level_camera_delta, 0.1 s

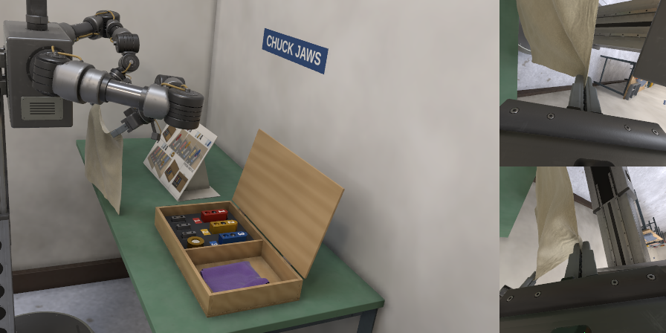R -394 566 1672, -76 63 17, -21 0 -98, 2. L -537 540 1920, -50 72 -49, -67 -68 -31, 2. Base. Camera 880, 4 35 93, 99 -12 0

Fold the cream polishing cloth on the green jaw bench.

R488502495500497502498 L487500495498500503498 B500500500
